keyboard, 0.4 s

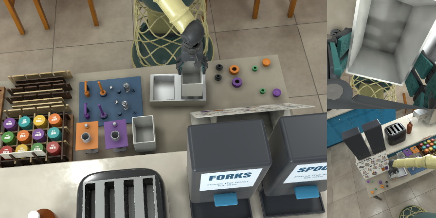R 43 1333 864, 0 100 -1, -100 0 1, 84. Camera 2289, -5 89 45, 100 5 0

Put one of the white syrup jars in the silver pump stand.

> a1 f14 s2 x8
